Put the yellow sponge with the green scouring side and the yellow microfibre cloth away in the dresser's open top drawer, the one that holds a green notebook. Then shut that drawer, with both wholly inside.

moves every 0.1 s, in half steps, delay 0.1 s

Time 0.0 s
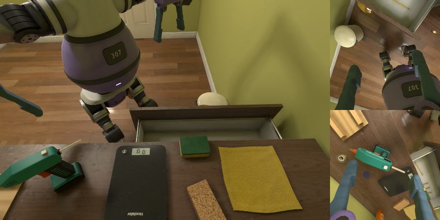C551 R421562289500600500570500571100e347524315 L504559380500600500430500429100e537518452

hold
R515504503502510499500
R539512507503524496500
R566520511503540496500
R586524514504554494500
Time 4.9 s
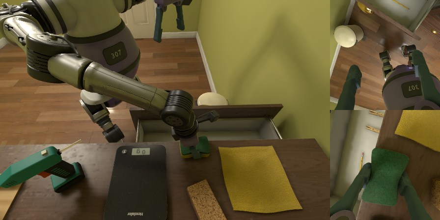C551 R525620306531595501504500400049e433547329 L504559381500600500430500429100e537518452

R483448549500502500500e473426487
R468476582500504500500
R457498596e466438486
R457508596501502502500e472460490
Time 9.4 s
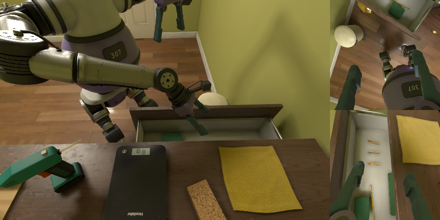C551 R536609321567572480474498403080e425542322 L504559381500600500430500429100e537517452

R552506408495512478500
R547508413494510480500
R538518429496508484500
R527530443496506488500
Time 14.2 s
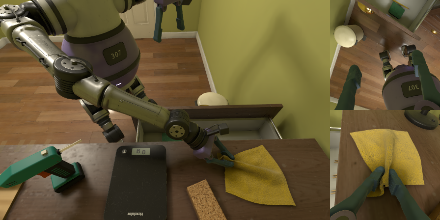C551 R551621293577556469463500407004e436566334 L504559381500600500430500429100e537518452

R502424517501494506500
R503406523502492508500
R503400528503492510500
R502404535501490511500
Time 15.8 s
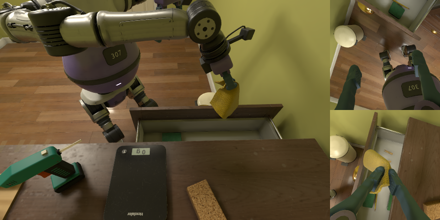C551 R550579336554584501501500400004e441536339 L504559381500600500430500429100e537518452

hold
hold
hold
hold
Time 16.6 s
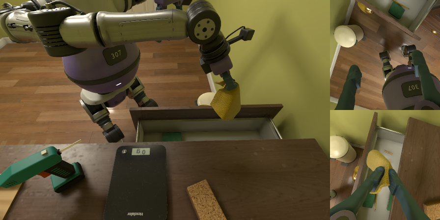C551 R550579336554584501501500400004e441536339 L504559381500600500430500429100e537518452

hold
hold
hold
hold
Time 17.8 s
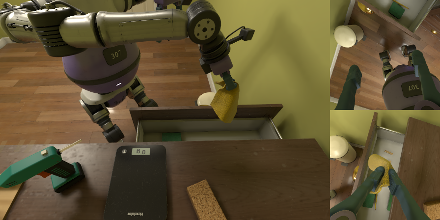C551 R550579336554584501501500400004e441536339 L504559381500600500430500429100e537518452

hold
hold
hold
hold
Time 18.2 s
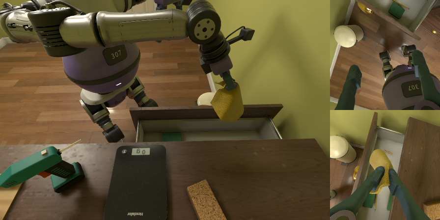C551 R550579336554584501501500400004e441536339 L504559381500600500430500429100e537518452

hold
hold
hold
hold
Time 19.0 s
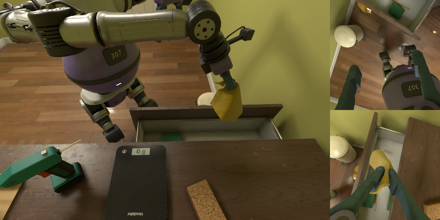C551 R550579336554584501501500400004e441536339 L504559381500600500430500429100e537518452

hold
hold
hold
hold
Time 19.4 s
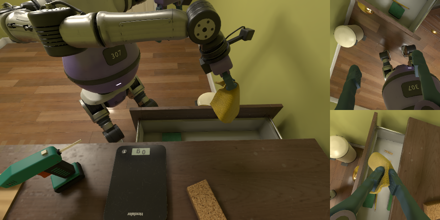C551 R550579336554584501501500400004e441536339 L504559381500600500430500429100e537518452

hold
hold
hold
hold
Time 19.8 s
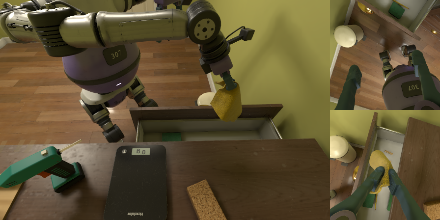C551 R550579336554584501501500400004e441536339 L504559381500600500430500429100e537518452

hold
hold
hold
hold
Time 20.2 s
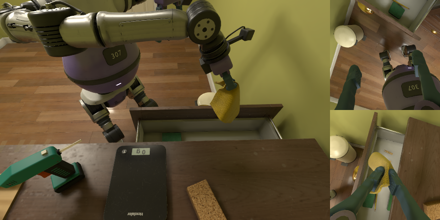C551 R550579336554584501501500400004e441536339 L504559381500600500430500429100e537518452

hold
hold
hold
hold
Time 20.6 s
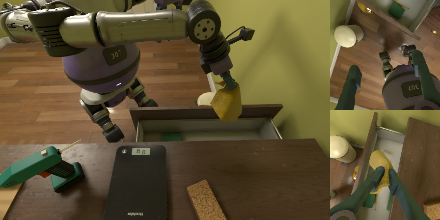C551 R550579336554584501501500400004e441536339 L504559381500600500430500429100e537518452

hold
R496524500501500502500
R490552498
R487578497499500503500
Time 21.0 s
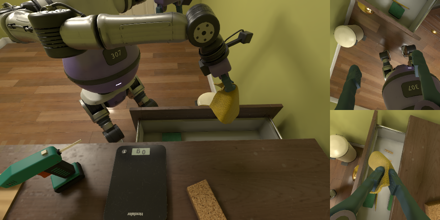C551 R550582336553585501500500400004e440537339 L504559381500600500430500429100e537518452

R483594498500500504500
R481606498501500506500
R481608498
R479608499498500505500e495542494
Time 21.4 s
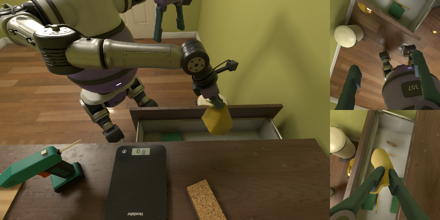C551 R546607336550586501500501400004e438548334 L504559381500600500430500429100e537518452

R479606499498500505500e500540500
R482606500501500506500
R481606498501500506500
R479598499
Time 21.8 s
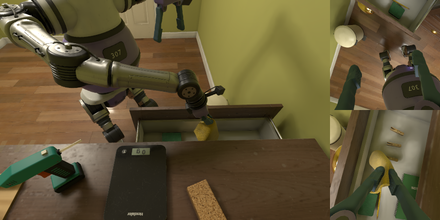C551 R541630335546589500500500400004e439559336 L504559380500600500430500429100e537517452

R480590501
R480586501
R481586503
R481586503
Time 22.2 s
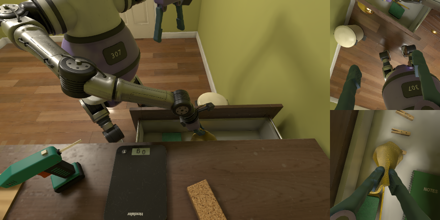C551 R537647336546589500500500400004e438567336 L504559381500600500430500429100e537517452

R481582503
R483568502
R487550500498500501540
R494526501498500501540
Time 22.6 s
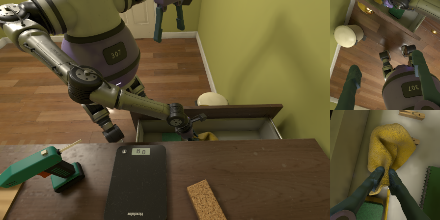C551 R533665336546589500500500400004e437579341 L504559380500600500430500429100e537517452

R498508501500500500540
R500500500500500500532
hold
hold
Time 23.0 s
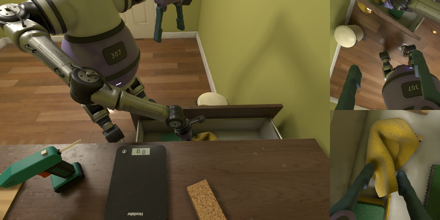C551 R533666336546589500500500400044e437580341 L504559380500600500430500429100e537517452

hold
hold
R500468500 L507526501496490502500
R500434500 L516556501493480504500
R495410498 L523578502489474505500
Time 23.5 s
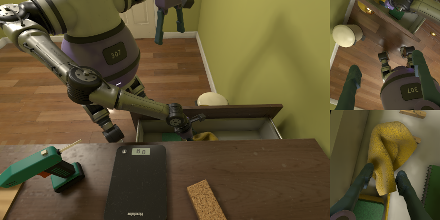C551 R533661336546589500500500400045e437578340 L505563381499600498434498425100e538518453

R489400501 L526590502487468505500
R478396500 L526596502487466505500
R466396500503498501529 L526596502487466505500e521542536
R458398497e458420454 L528596501487466505500
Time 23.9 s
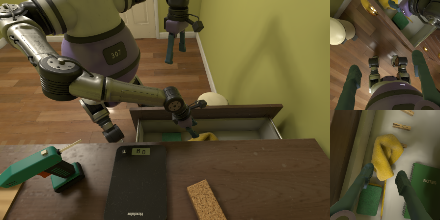C551 R529639336546589499500499400045e432561329 L511583381497599488454488412100e544529460

R455400496501500502540 L528596501487466505500
R450406485501500502540 L529596503488466506500
R440416470501500502531 L528592501487466505500
R430432455 L522586500487466505500
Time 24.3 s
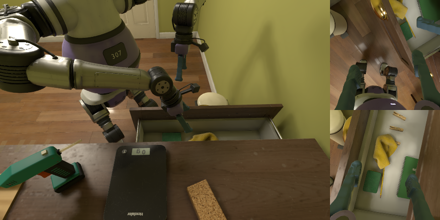C551 R517616333546589500500499400099e417542317 L518607381498597477482477404100e548542468

R425446446 L519580502487468505500
R427456441 L516578501490476503500e504536512
R430462442 L514580497495486503500e501534502
R444472452 L509590495e498544492
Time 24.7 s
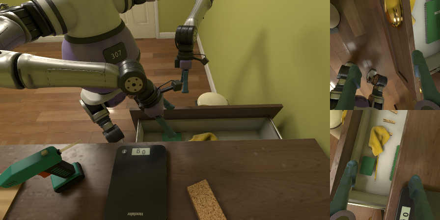C551 R503606322546589500500500400100e403537311 L521623381500595470499470405100e549549470

R460480466 L505598497e495546482
R480490483 L503586496499500498500
R495498494500500500500 L500564496
L501534497
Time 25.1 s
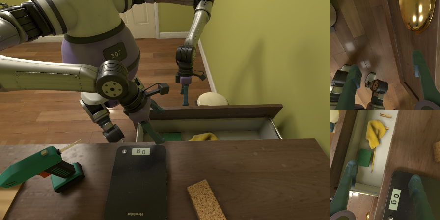C551 R496603316545589500500500400100e393536309 L522642380500595470501470405100e548558467

L500510500
hold
hold
L501500484498500501500
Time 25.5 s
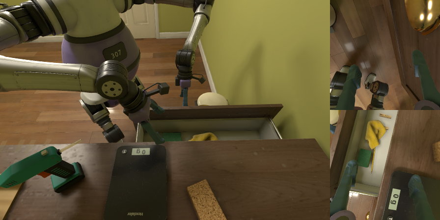C551 R496603316546589500500500400100e393536309 L522645380500595469501469405100e548561466

L501500468
L500502460497500499500
L499502455496500500500
L500504435491502500500
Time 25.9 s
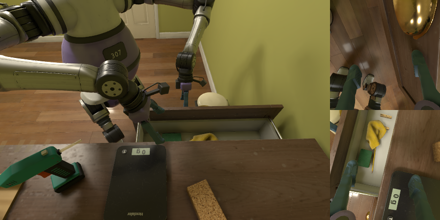C551 R496603316546589500500500400100e393536309 L523645374500595468501468405099e547562462

R499502498 L501504419489502501500
L500504408488500499500
L499502406488500499500
L498502404487500500500
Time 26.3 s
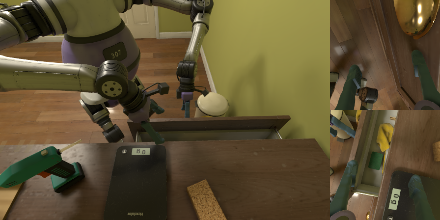C551 R496603316546589500500500400100e393536309 L523646357500592461500461408099e543565452

L499504406487500500500
L500502412488500499500
L500500421493500499500
L499500437495500498500
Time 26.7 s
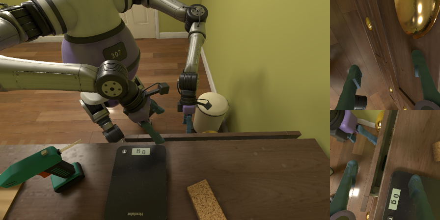C551 R496603316546589500500500400100e393536309 L523647335500589454501454411099e533571435

L500500453
L500500464
L501500470
L500500482
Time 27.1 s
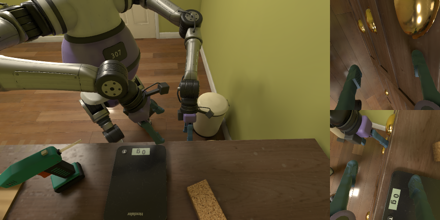C551 R496603316546589500500500400100e393536309 L523647327500588453501453412100e529572430

L500500496
L503500501500500500500
hold
L500500500
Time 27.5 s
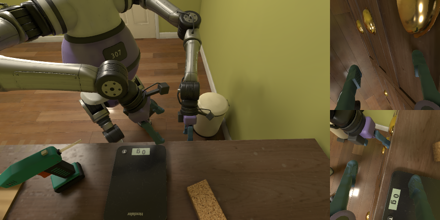C551 R496603316546589500500500400100e393536309 L523647326500588453500453412100e527572428

hold
hold
L500488527
L499474555
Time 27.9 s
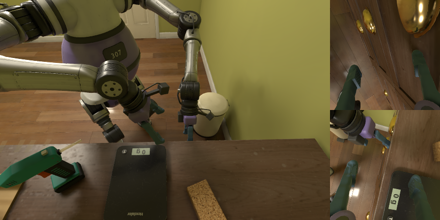C551 R496603316546589500500500400100e393536309 L522646326500588453500453412100e527572428

L501464572
L500462574
L501470563e538468557
L501478546e526476541
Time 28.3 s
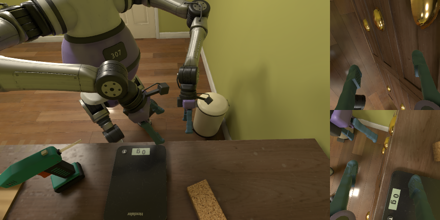C551 R496603316546589500500500400100e393536309 L523639341500588452500452412100e538566441

L499490525e512488519
L499498507
hold
hold
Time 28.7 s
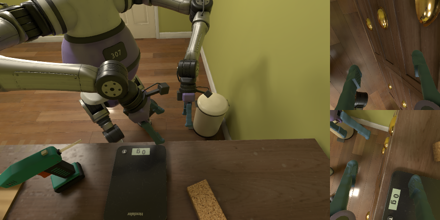C551 R496603316546589500500500400100e393536309 L523637346500588452500452412100e541563446

hold
hold
hold
hold
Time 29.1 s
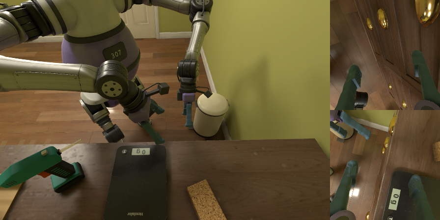C551 R496603316546589500500500400100e393536309 L523637346500588453500453412100e541563446

hold
hold
hold
hold
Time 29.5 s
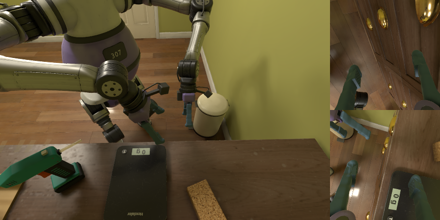C551 R496603316546589500500500400100e393536309 L523637346500588453500453412100e541563446

done
